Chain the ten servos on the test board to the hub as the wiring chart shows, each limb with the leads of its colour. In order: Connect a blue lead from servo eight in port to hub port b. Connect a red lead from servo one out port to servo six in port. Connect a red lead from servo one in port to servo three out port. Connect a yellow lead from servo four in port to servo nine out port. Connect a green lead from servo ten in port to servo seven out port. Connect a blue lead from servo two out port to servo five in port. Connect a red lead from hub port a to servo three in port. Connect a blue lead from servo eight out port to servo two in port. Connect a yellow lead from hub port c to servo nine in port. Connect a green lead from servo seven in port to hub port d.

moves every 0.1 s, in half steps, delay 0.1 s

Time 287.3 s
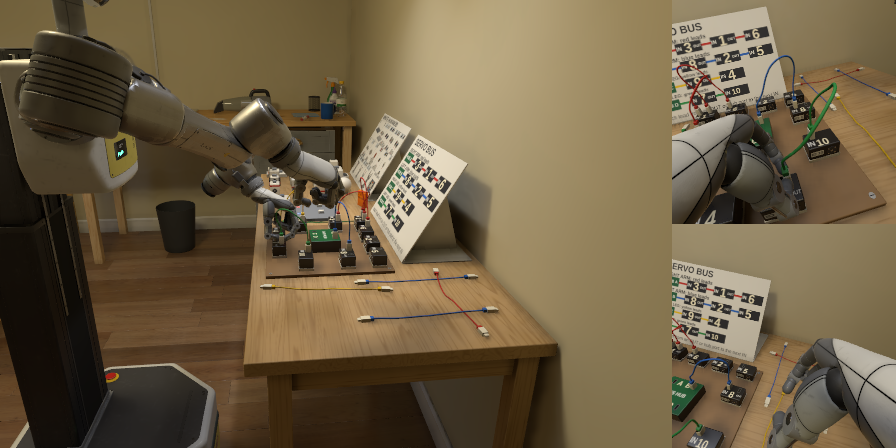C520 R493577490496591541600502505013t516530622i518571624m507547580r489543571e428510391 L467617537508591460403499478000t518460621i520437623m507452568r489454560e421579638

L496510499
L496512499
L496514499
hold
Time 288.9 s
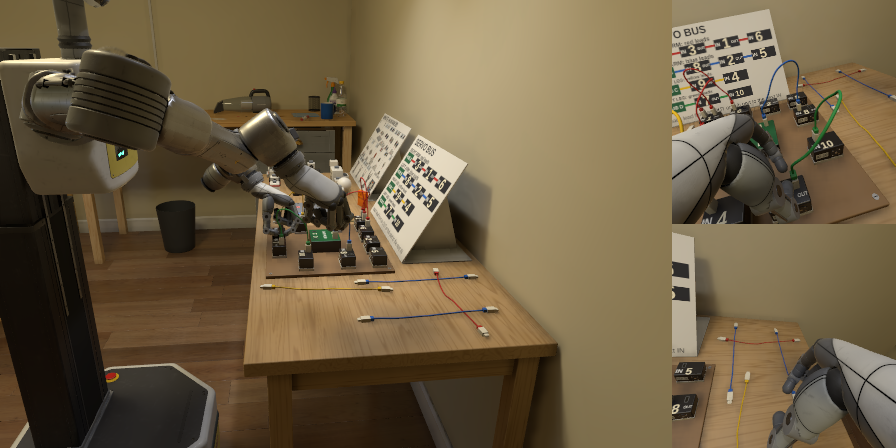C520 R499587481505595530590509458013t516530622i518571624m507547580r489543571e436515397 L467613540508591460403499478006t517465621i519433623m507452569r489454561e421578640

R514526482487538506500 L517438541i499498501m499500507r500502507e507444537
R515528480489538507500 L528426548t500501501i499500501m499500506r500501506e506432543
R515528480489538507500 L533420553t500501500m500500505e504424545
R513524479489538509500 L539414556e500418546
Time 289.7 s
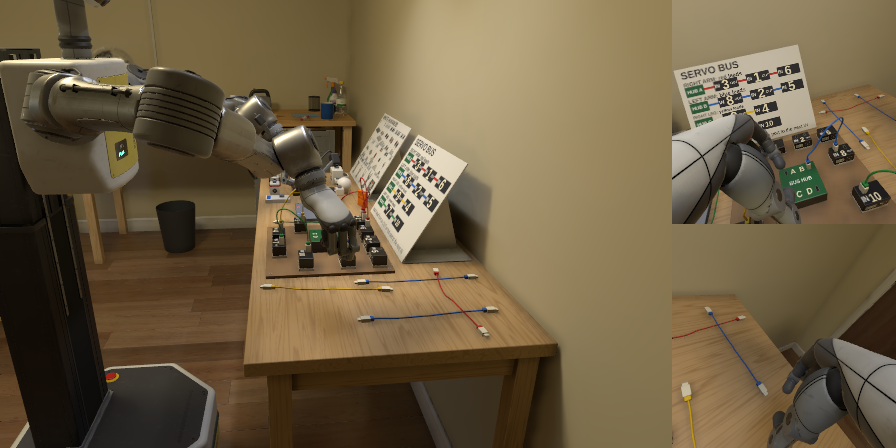C520 R505599472505599512555507417013t516530622i518571624m507547580r489543571e450520410 L480584561507591459402498479014t516470622i518428624m507453580r489457571e420551657

R515526480489538507500 L532434581500510498500t500502500i500499500
R515534480489536507500 L528442576498508498500
R513542479489534507500 L526452566498506500500
R513552481491528505500e525530538 L518464547498506500500e473456519
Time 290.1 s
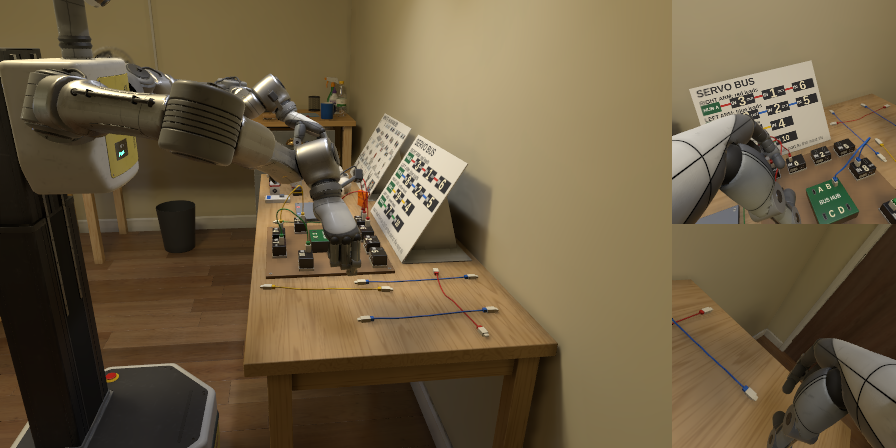C520 R509605467502600504531504405013t516530622i518572624m507547580r489543571e455524417 L486572576506591458401499484016t516472622i518427624m507453580r489457571e411536668

R510554483494520503500 L510476530
R508544487496514501500 L502488514500502498500
R503532492498508502500 L499494504
R501516496
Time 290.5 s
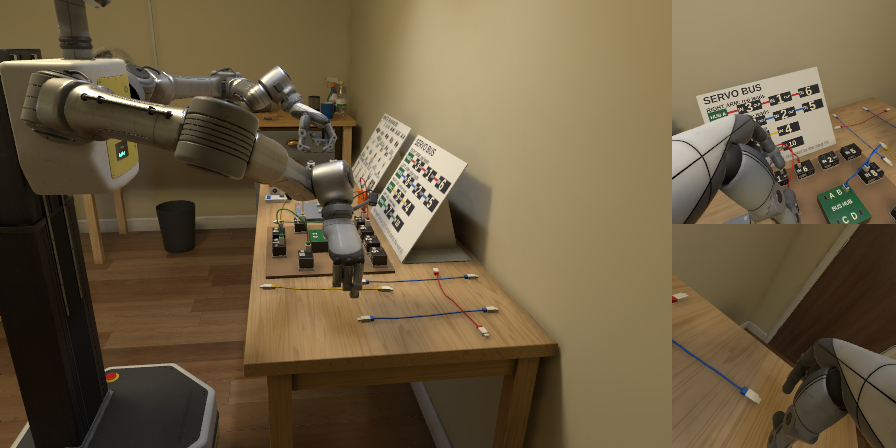C520 R511615464500600500517500402013t516530622i518571624m507547580r489543571e458530422 L489567582505591458401500487016t516472622i518427624m507453580r489457571e406530671

hold
hold
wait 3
R498500498 L498500498
hold
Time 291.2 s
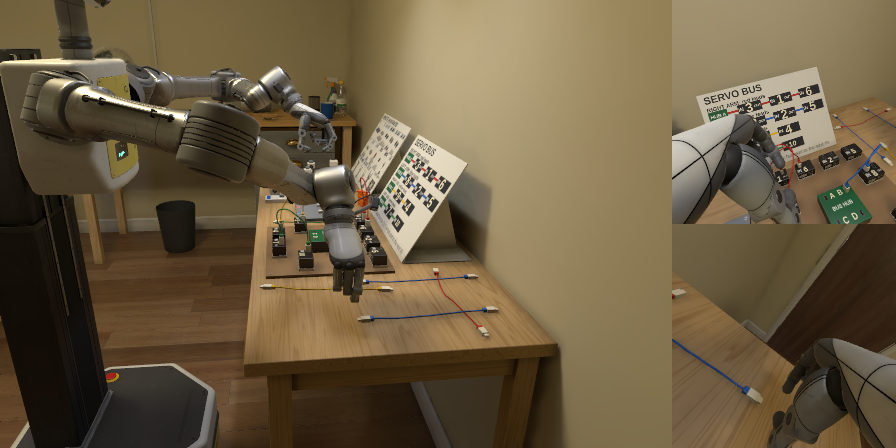C520 R511617464500600500517500401013t516530622i518571624m507547580r489543571e459532423 L489568582505591458401500487016t516472622i518427624m507453580r489457571e406530671

R498498498
hold
hold
R506506497
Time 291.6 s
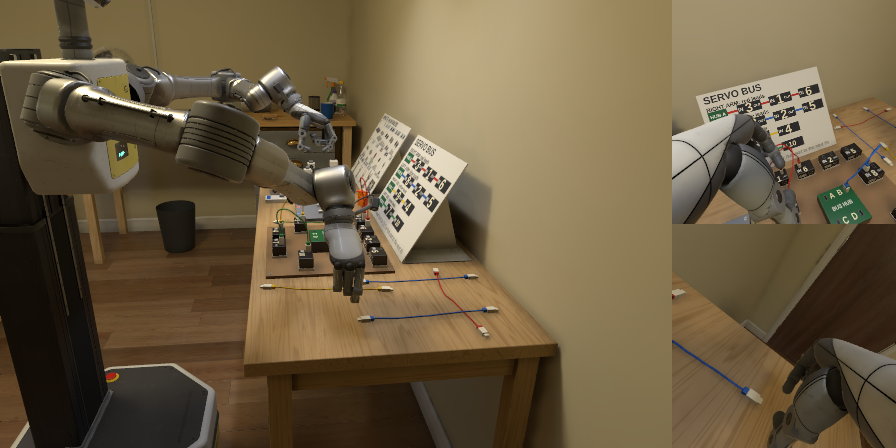C520 R511617463500600500517500401013t516530622i518571624m507547580r489543571e459532423 L489568582505591458401500487016t516472622i518427624m507453580r489457571e406530671

R515514496
R525528493500502498500
R531536492
R525540493
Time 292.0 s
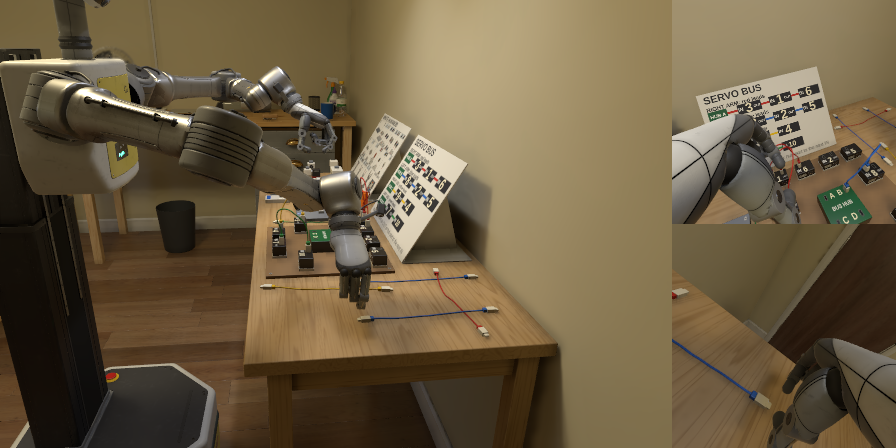C520 R515621462500600500516500401013t516530622i518571624m507547580r489543571e459534424 L489568582505591458401500487016t516472622i518427624m507453580r489457571e406530671

R513538496
R504528499
R500518500
R498508500
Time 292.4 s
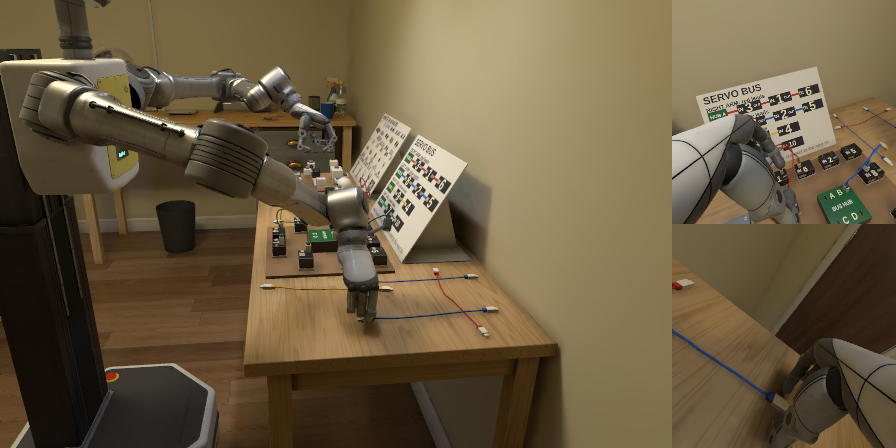C520 R518628462500600500516500401013t516530622i518571624m507547580r489543571e460539427 L489568582505591458401500487016t516472622i518427624m507453580r489457571e406530671

hold
hold
R498498500500502500500
hold
R498500500t500502500i500498500
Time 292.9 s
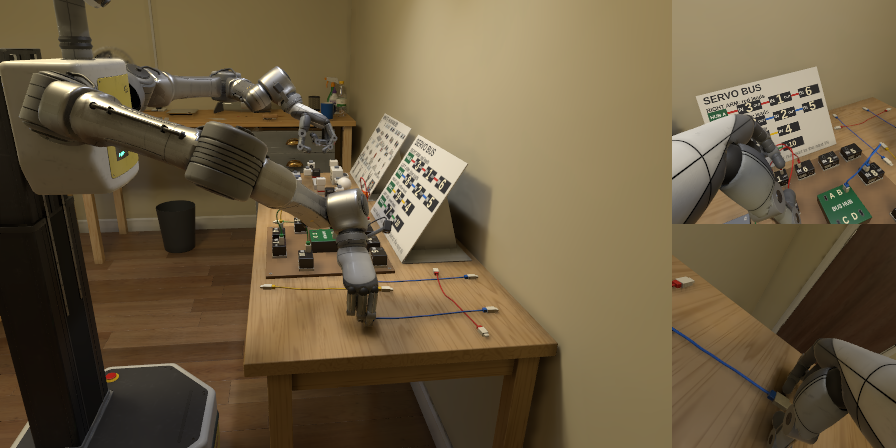C520 R518629462500600500515500401013t516530622i518571624m507547580r489543571e460540428 L489568582505591458401500487016t516472622i518427624m507453580r489457571e406530671

Rt500503499i500498499
R498500500t501509498i501491497m500500498r500501498
Rt501516495i502485494m500500496r500500497
R498500500t501517494i503484493r500500497
Rt499494502i499505503m499500502r500500502
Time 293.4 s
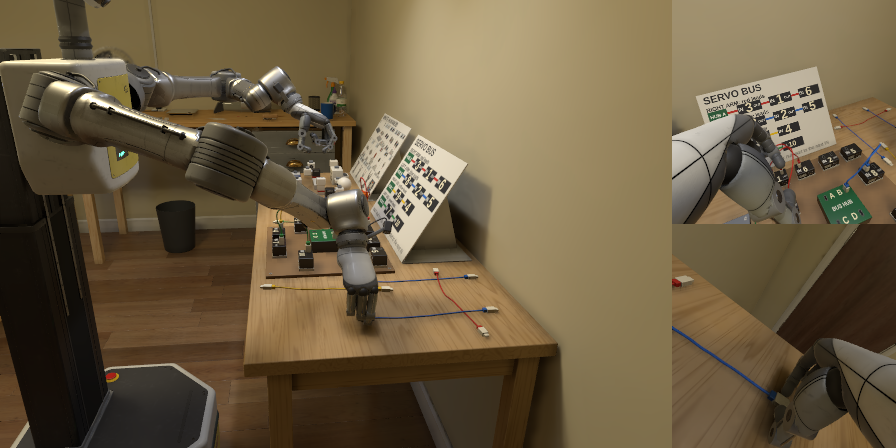C520 R518629462500600500515500401001t518538621i519563621m507547577r489544569e460540428 L489568582505591458401500487016t516472622i518427624m507453580r489457571e406530671

R498500500t499499501i499502502
Rt500508498i501493498m500500501r500501500
Rt501518494i503484492m500500497r500500497
Rt502519493i504482491r500500497
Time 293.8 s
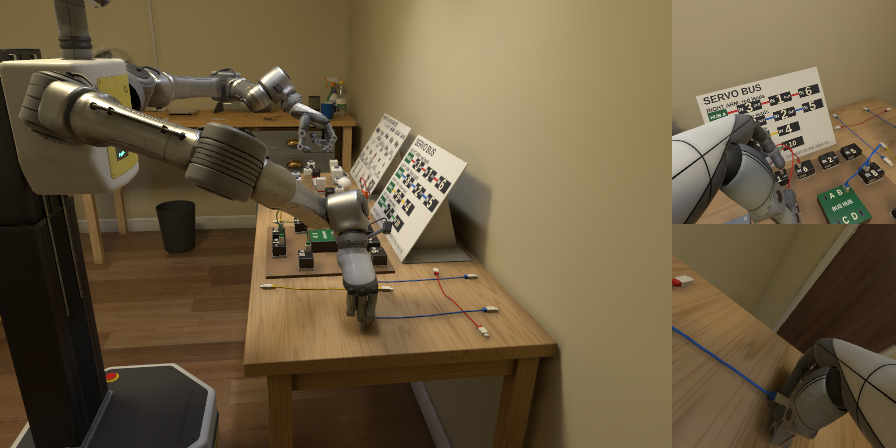C520 R518630462500600500515500401001t518538621i519564623m507547579r489544571e460540428 L489568582505591458401500487016t516472622i518427624m507453580r489457571e406530671

R498500500t502519493i504482491m500500497r500500497
Rt502519492m500500497r500500497
Rt502519492m500500497r500500497
R498502500t502519492m500500497r500501497
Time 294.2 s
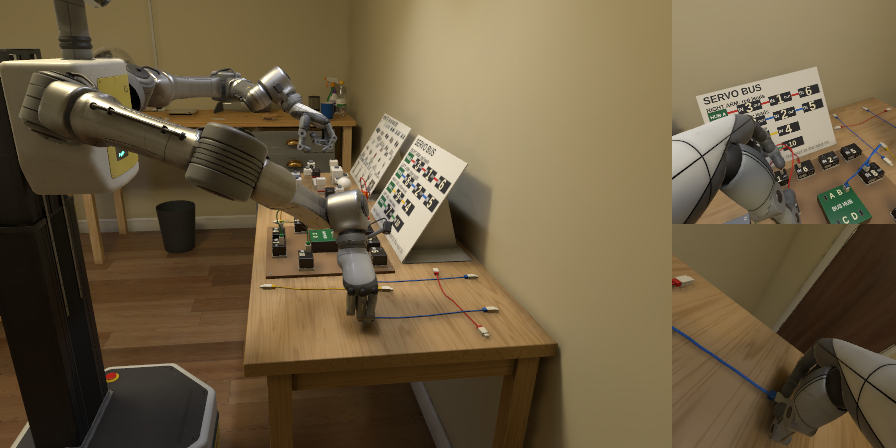C520 R518630462500600500515500401000t518540622i519563623m507547574r489544566e460540428 L489568582505591458401500487016t516472622i518427624m507453580r489457571e406530671

Rt502519492m500500497r500501497
Rt502519492m500500497r500501497
Rt502519492m500501497
Rt502519492r500501498
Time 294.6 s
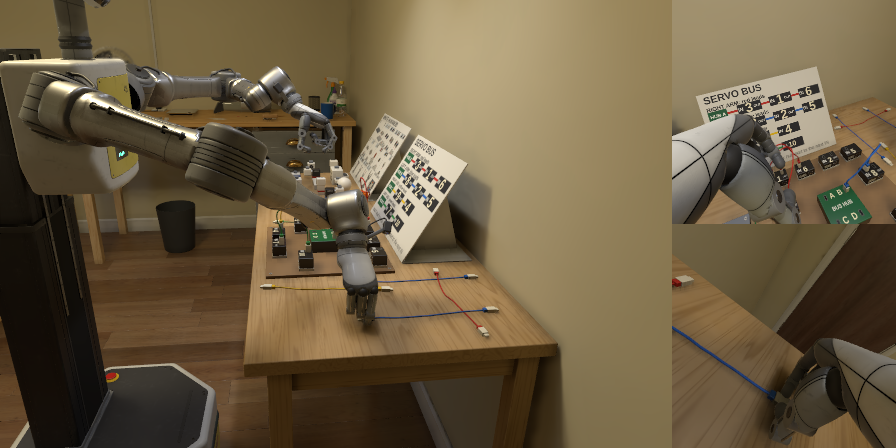C520 R518630462500600500515500401000t518540622i519563623m507547570r489545562e460540428 L489568582505591458401500487016t516472622i518427624m507453580r489457571e406530671

Rt502519492m500501498
R498500500t502519492m500501499r500501499
R498494500t502519492
R498484500t502518492
R498466498t502519492
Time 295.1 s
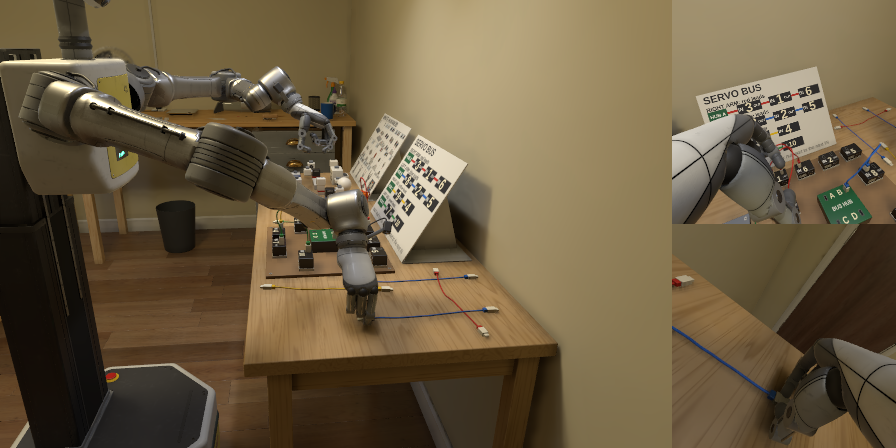C520 R518629462500600500515500401000t518540622i519563623m507549568r489546560e460540428 L489568582505591458401500487016t516472622i518427624m507453580r489457571e406530671

R498448498t502519492
R498430500t502519492
R498416500t502519492e501452492
R500408500t502519492e499444492
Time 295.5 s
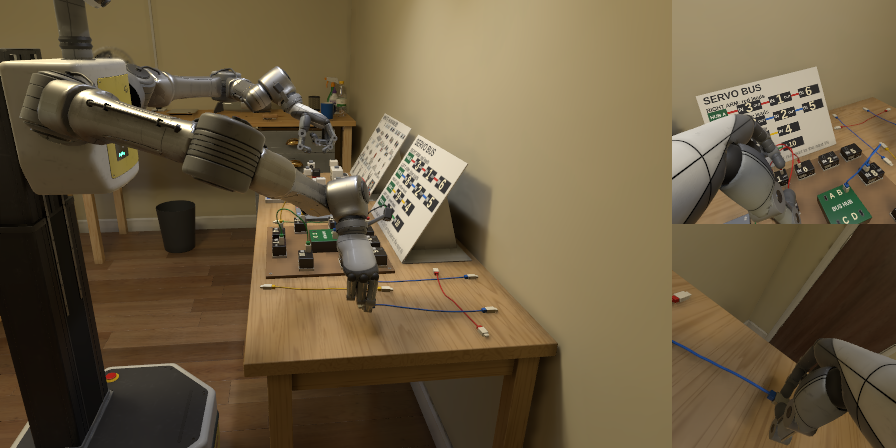C520 R518620462501600500515500401000t518540622i519563623m507549568r489547560e460535425 L489568582505591458401500487016t516472622i518427624m507453580r489457571e406530671

R498406500t502519492
R498404500t502519492
R500406500t502519492
R508406501t502518492
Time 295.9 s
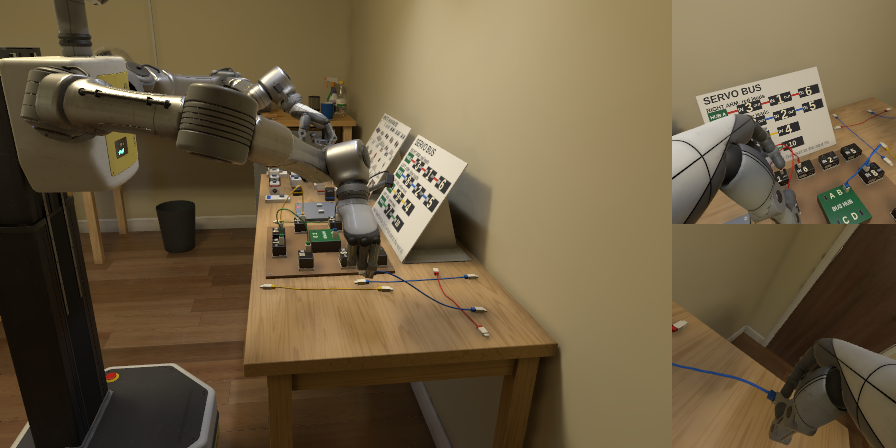C520 R518601462501600500515500401000t518540622i519563623m507549568r489547560e459524422 L489568582505591458401500487016t516472622i518427624m507453580r489457571e406530671

R518410502t502518492e504454513
R537420507498498500500t502519492
R559430512500494500500t502519492
R581444515500490500500t502519492
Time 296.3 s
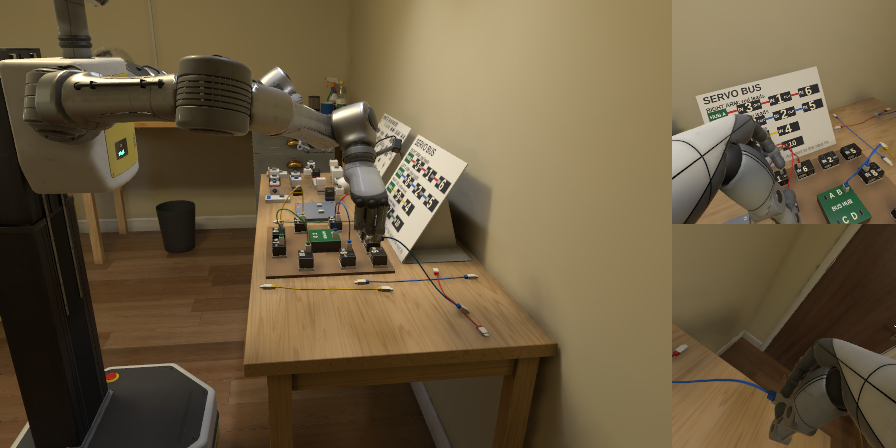C520 R522583463501600500516500401000t518540622i519563623m507549568r489547560e459515424 L488568582505591458401500487016t516472622i518427624m507453580r489457571e406530671

R595454516500488500500t502518492
R591462514498484500500t502518492
R579466514498482498500t502518492e521494559
R553460509501478496500t501519492
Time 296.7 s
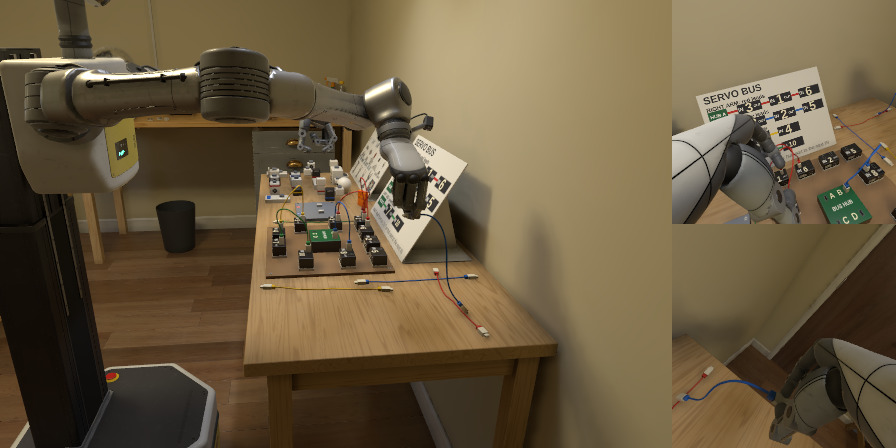C520 R540573466499600500524500403000t518540622i519563623m507549568r489547560e464513435 L489568582505591458401500487016t516472622i518427624m507453580r489457571e406530671

R531448508501474496500t501519492
R509436505501470496500t501519492
R492428511500466498500t501518492
R482420518500466498500t501518492 L499500496
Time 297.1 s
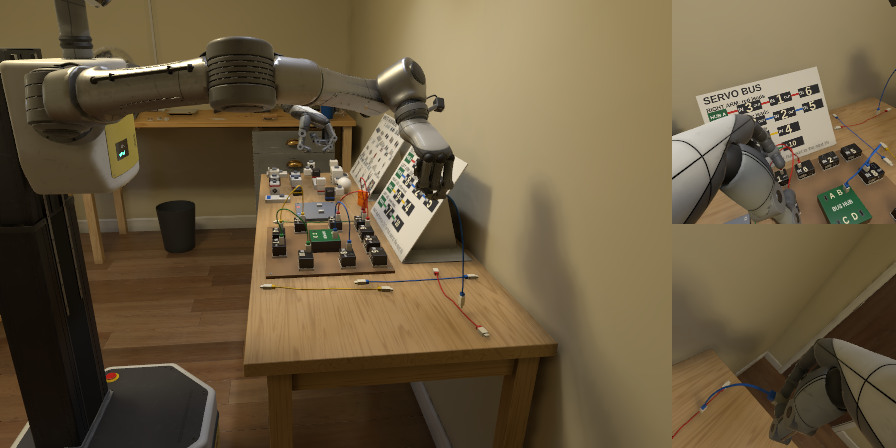C520 R548564468500600500541500409000t518540622i519563623m507549568r489547560e464508438 L489568582505591458401500487016t516472622i518427624m507453580r489457571e406530671

R477414525500466498500t501519492e482454482 L499500494
R472414533500464500500t501519492e482452486 L499500490
R465414540500464500500t501519492e481454487 L498500484
R458412547500464500500t501518491 L499502480
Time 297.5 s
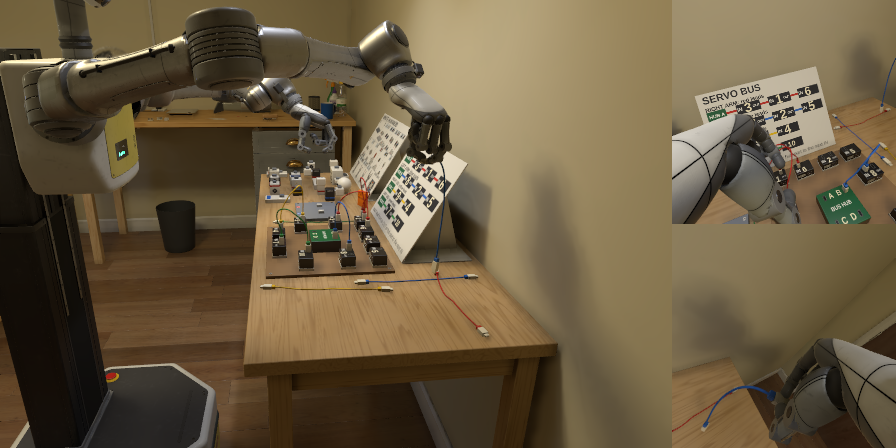C520 R544547473501600500562499421000t518540622i519563623m507549568r489547560e460499433 L489568581505591458401500487016t516472622i518427624m507453580r489457571e407530670

R453414552502466502500t501518491 L499502476
R448416560502466502500t501519492 L499504474
R443422565500464502500t501519492 L499504474
R436436574500464500500t501518492 L499504474
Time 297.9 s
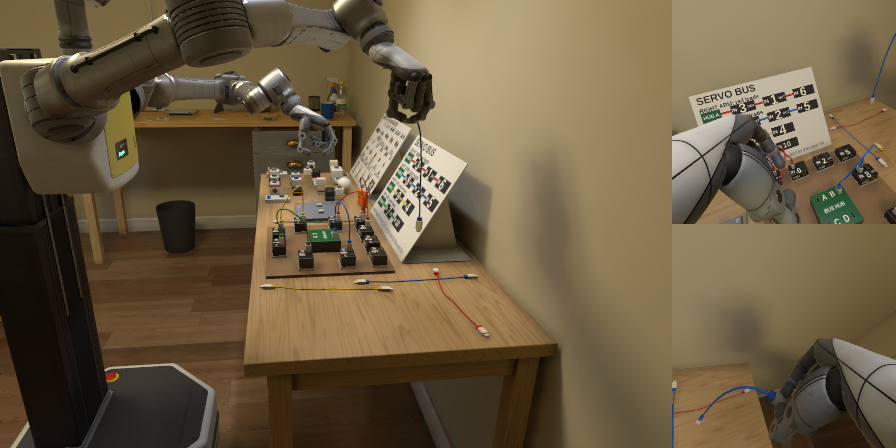C520 R535530484500600500579500439000t518540622i519563623m507549568r489547560e456490431 L489569576505591458401500487016t516472622i518427624m507453580r489457571e411532668

R431454580502466500500t501518492e492472511 L499504474
R429474583502466502500t501518492e496478514 L499504474
R426488585502464502500t501519492e502486516 L500504472
R429496583500464502500t501519491 L500502472
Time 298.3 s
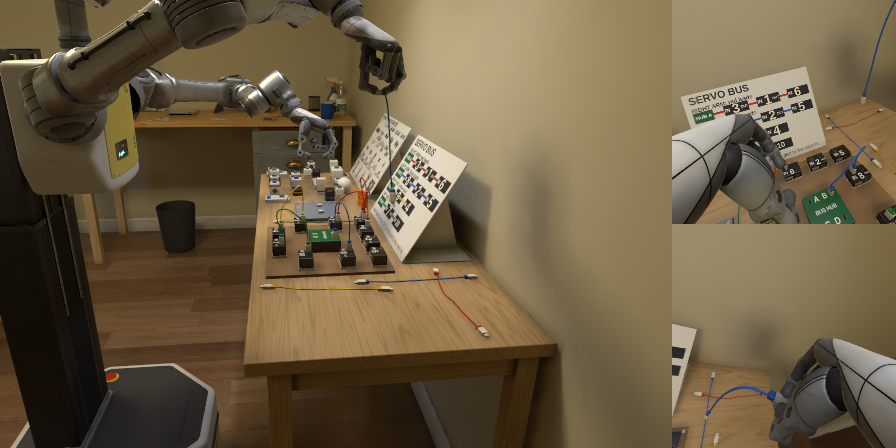C520 R522520499501600500592499461000t518540622i519563623m507549568r489547560e454484432 L489570571505591458401500487016t516472622i518427624m507453580r489457571e415535665

R433500578502464502500t501519491 L500502472
R438500571502466502500t501518492 L499502474
R443500563502468502500t501518492 L500504472
R450500558502472502500t501519492 L500504472
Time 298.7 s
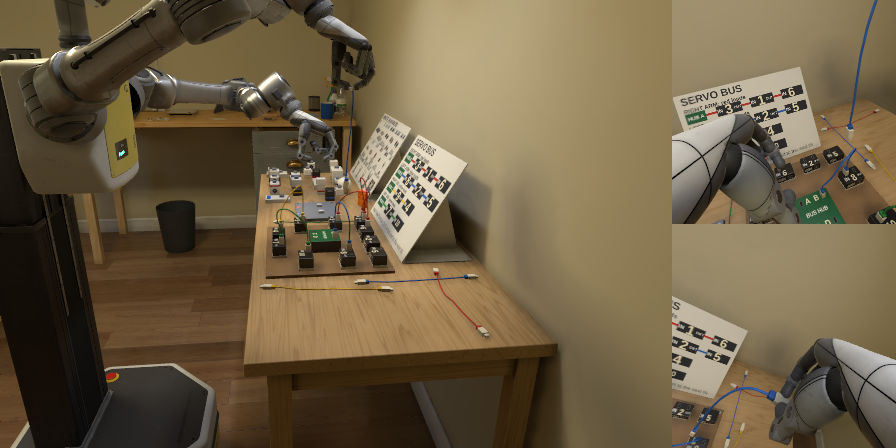C520 R509519515501600500599499485000t518540622i519563623m507549568r489547560e455483434 L490571565505591458401500487016t516472622i518427624m507453580r489457571e419537662

R455500551502476502500t501519492 L500504472
R462500543502478502500t501519492e506496517 L499504476
R467500536500480500500t501518491 L497504477
R472498529500486500500t501518491 L498502482
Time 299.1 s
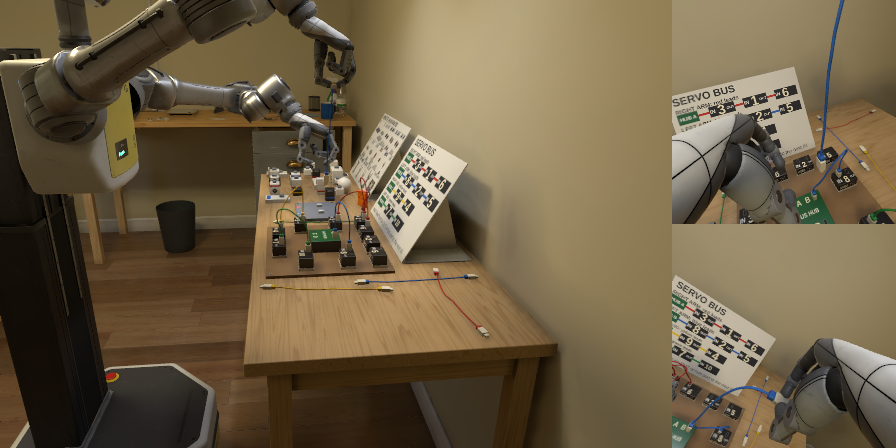C520 R500519527500600500600500504000t518540622i519563623m507549568r489547560e456482438 L490572560505591458401500487016t516472622i518427624m507453580r489457571e423539658

R477498521502488500500t501519491 L498500484
R486498514t501519492 L500500488
R491498507500496500500t501518492
R494498503500498500500t501518492 L499498496
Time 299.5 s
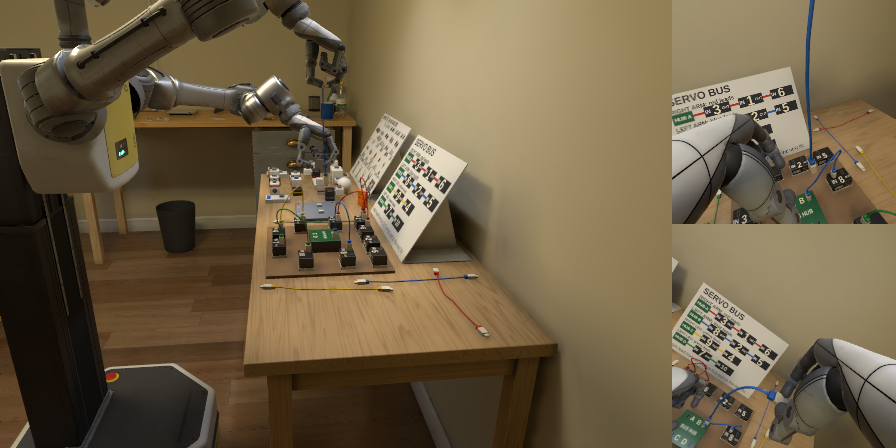C520 R496520531500600500599500512000t518540622i519563623m507549568r489547560e456481440 L490573557505591458401500487016t516472622i518427624m507453580r489457571e425541655

R496498501t501519492
Rt501519492
Rt501519491
Rt501518491
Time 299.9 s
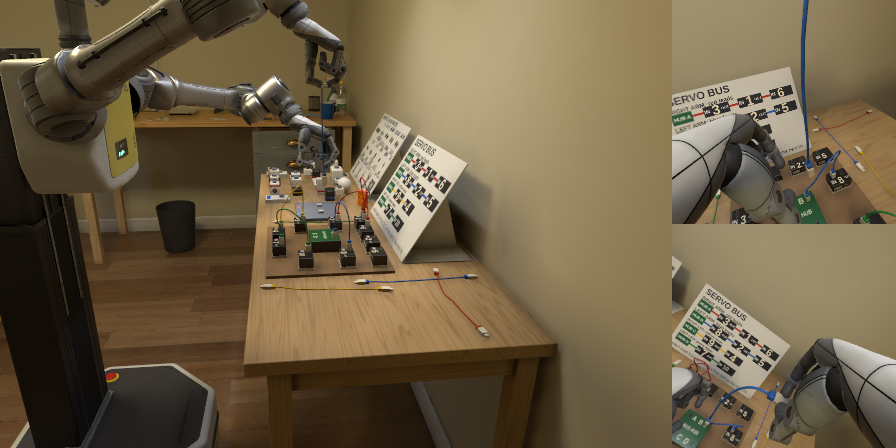C520 R495519532500600500599500513000t518540622i519563623m507549568r489547560e456481440 L490573557505591458401500487016t516472622i518427624m507453580r489457571e426541655

Rt501518491
Rt501519492
Rt501519492
Rt501519492
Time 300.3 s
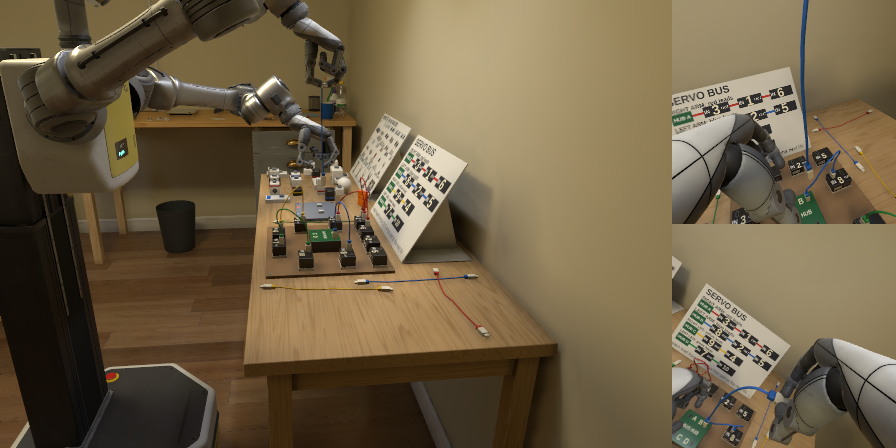C520 R495519532500600500599500513000t518540622i519563623m507549568r489547560e457481440 L490573556505591458401500487016t516472622i518427624m507453580r489457571e426541655

Rt501518491
Rt501518491
Rt501519492
Rt501519492
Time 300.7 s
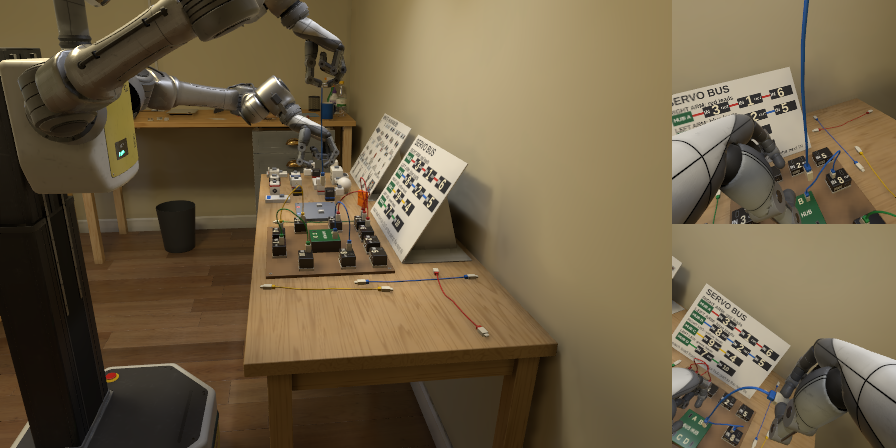C520 R495519532500600500599500513000t518540622i519563623m507549568r489547560e457481440 L490573557505591458401500487016t516472622i518427624m507453580r489457571e426541655

Rt501519492
Rt501518491
Rt501518491
Rt501519491
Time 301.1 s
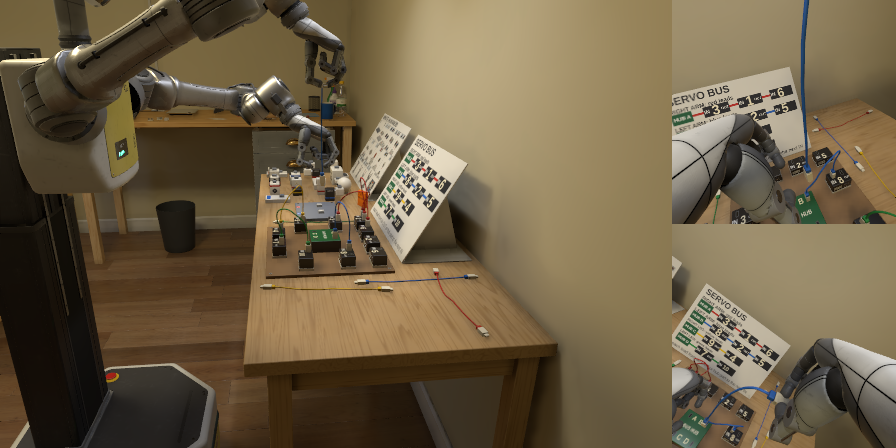C520 R495519532500600500599500513000t518540622i519563623m507549568r489547560e456481440 L490573557505591458401500487016t516472622i518427624m507453580r489457571e426541655

Rt501519492
Rt501519492
Rt501518492 L500502498500502502500
Rt501518491 L503508494499504506500
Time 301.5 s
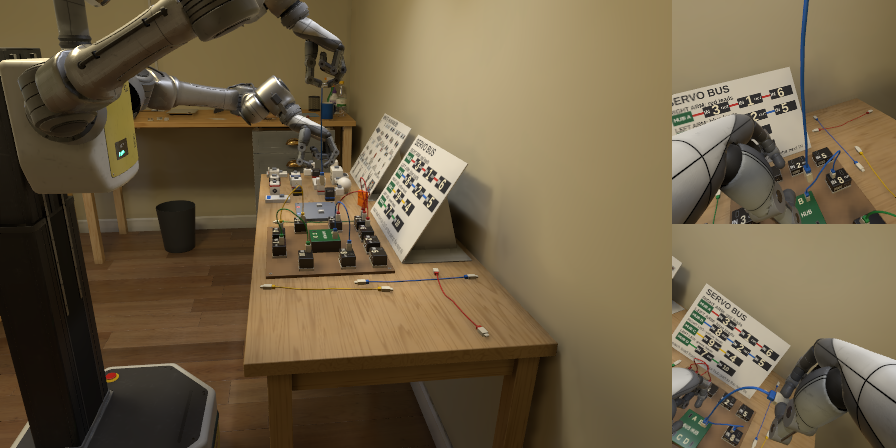C520 R495519532500600500599500513000t518540622i519563623m507549568r489547560e456481440 L490573556505591458401500487016t516472622i518427624m507453580r489457571e426541655

Rt501519491 L508514487499506510500
Rt501519492 L511522481498506512500
Rt501519492 L509522475499506510500
Rt501518492 L506518472499504508500e521504477
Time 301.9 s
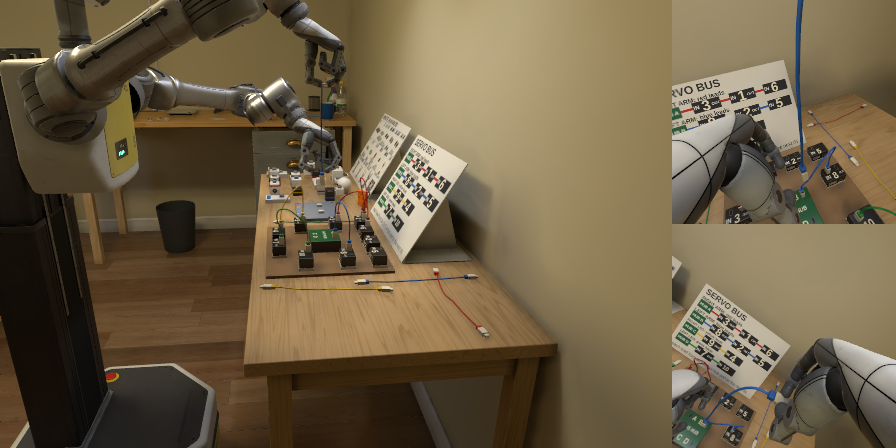C520 R495519532500600500599500513000t518540622i519563623m507549568r489547560e457481440 L491576554498590457401493491016t516472622i518427624m507453580r489457571e428541653

Rt501519491 L503510474e519500480
Rt501519491 L501504480
Rt501519491 L498500488
Rt501518492
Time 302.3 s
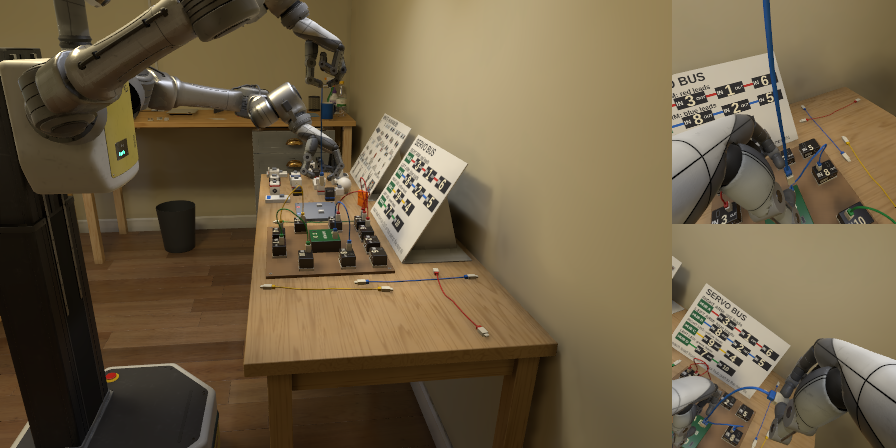C520 R495519532500600500599500513000t518540622i519563623m507549568r489547560e456481440 L493579549494590457401490492016t516472622i518427624m507453580r489457571e431541650

Rt501518492
Rt501519492
Rt501519491 Li500501500
Rt501519491 Lt501496500i500504500
Rt501519491 Lt501495500i500505500
Rt501519492 Li501505500
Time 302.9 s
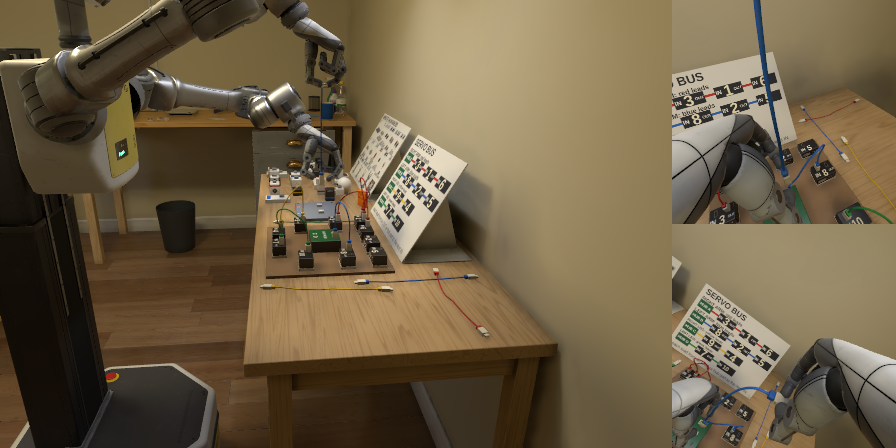C520 R495519532500600500599500513000t518540622i519563623m507549568r489547560e456481440 L492579549494590457401490492015t516471622i518428624m507453580r489457571e431542649

Rt501518492 Lt501495500i501506500
Rt501519491 Lt501495500i501506500
Rt501519491 Lt501495500i500506500
Rt501519491 Lt501496500i500506500
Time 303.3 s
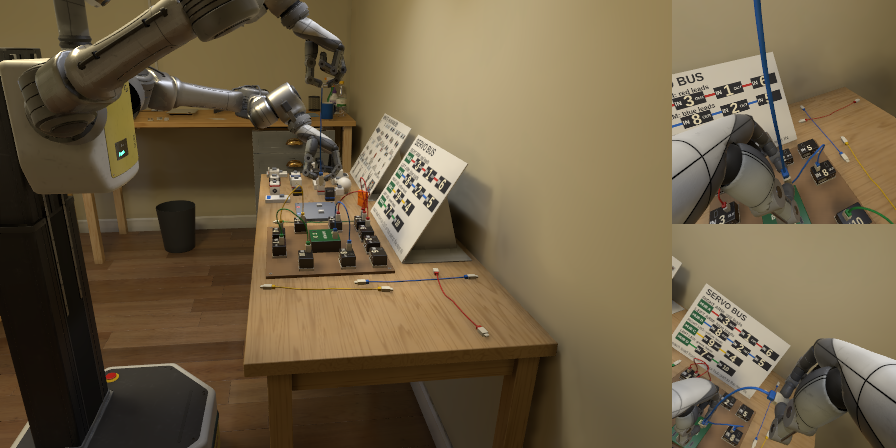C520 R495519532500600500599500513000t518540622i519563623m507549568r489547560e456481440 L492579549494590457401490492004t517465622i519435624m507453580r489457571e431542649

Rt501519492 Lt500495499i501506497
Rt501519492 Lt501485494i503515490m500500497r500499497
Rt501519491 Lt502476489i505523484r500500497
Rt501519491 Lt503474487i506524484m500500496r500500497
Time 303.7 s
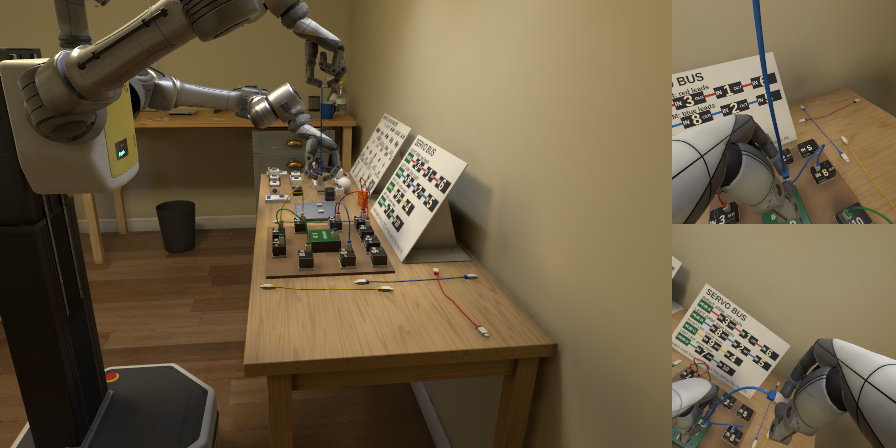C520 R495519532500600500599500513000t518540622i519563623m507549568r489547560e456481440 L492579549494590457401490492001t518463622i519439623m507453579r489456570e431542649

Rt501519491 Lt503473488m500500497r500500497
Rt501519492 Lt503473488m500500497r500500497
Rt501519492 Lt503474488m500500497r500499497
Rt501519491 Lt503474487m500500497r500499497
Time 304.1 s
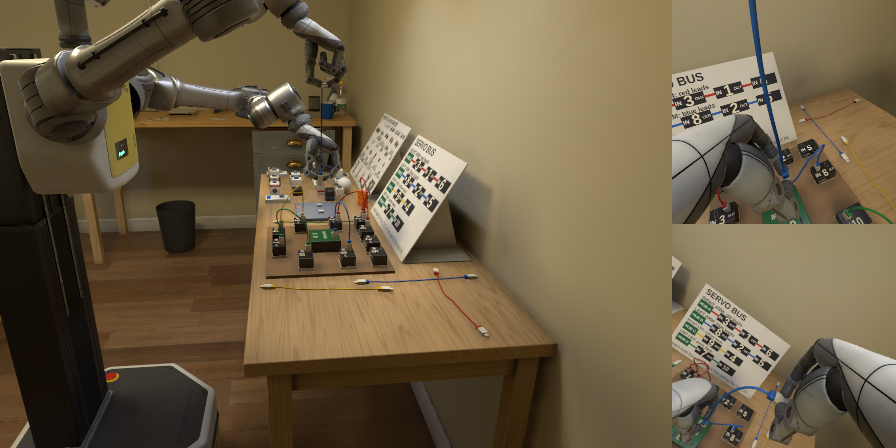C520 R495519532500600500599500513000t518540622i519563623m507549568r489547560e456481440 L492579549494590457401490492000t518462622i519439623m507453575r489456566e431542649

R497502496502500500500t501519491 L497494504t503474487m500500497r500499497
R497506492504500501500t501519491 L496484512502500498500t503474487m500500497r500499497
R500516482510500501500t501519491 L495468524505498495500t503474487m500500497
R502526472516500502500t501519491 L493454535507496493500t502474487m500499497r500499498
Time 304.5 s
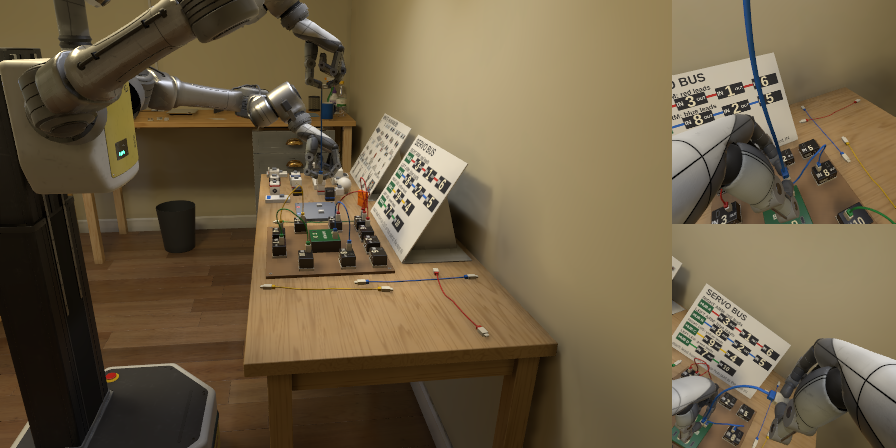C520 R495520531500600502599500513000t518540622i519563623m507549568r489547560e456483437 L492577551495590457401491492000t518462622i519439623m507453570r489455562e430540651

R501540464520500503500t501519492 L492438545511496491500t502474487r500499499
R501550462524500503500t501519492 L490424549515496492500t502474487
R502564468528500504500t501519491 L491414541517496494500t502474487
R503576476532500504500t501519491 L495410526521498497500t502474487
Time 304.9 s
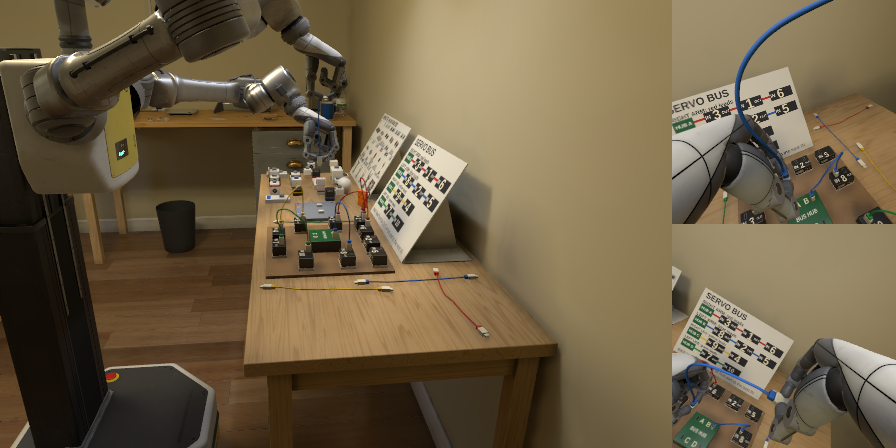C520 R496528526498599514599500513000t518540622i519563623m507549568r489547560e454490427 L492566559501593463401497489000t518462622i519439623m507452568r489454560e427532655

R500588488534500504500t501518491e487578444 L499408506524500499500t502474487e522412473
R498598500534500504500t501518492 L502404488528500502500t502474487
R494602511534500504500t501518492 L501404478528500504500t502474487
R493600521534500504500t501519492 L500410472526500503500t502474487
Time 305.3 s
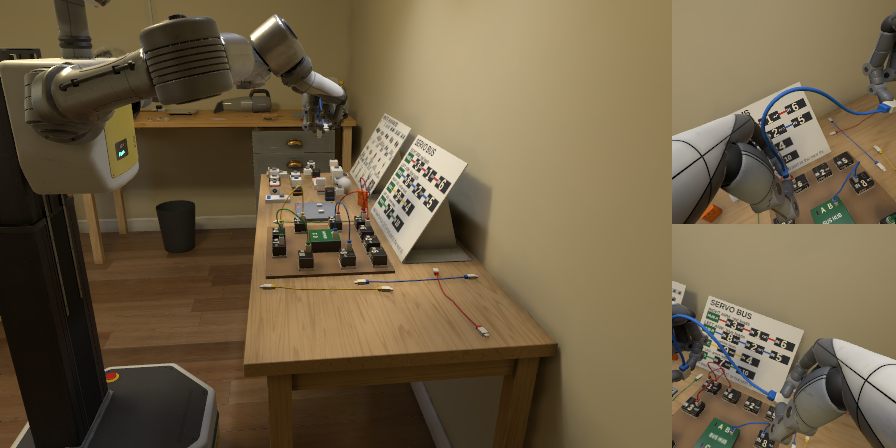C520 R496545524495593536599500513000t518540622i519563623m507549568r489547560e452506415 L491548562503598478401500488000t518462622i519439623m507452568r489454560e430515652

R494596533534500504500t501519492 L500420472524500503500t502474487
R492590545534500504500t501518491 L499430474520500503500t502474487
R492576547530500504500t501518492 L501446478514500502500t502474487
R490558543524502503500t501517492i503483491e502588516 L500458482510500501500t502474487i505524484
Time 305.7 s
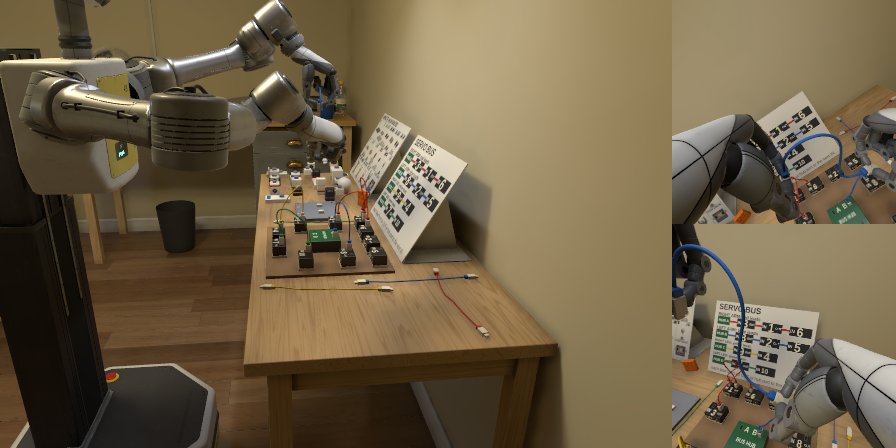C520 R495564531492583556599500514000t518540622i519563623m507549568r489547560e452528413 L492532557501600495401500487000t518462622i519439623m507452568r489454560e437501640

R494538531518502502500t500508497i501492496 L498472488508500501500t502474487
R495520520t500499500i498500500 L497484494t502474487
R497508508504500499500i497501500 Lt502474487
L498498500t502474487
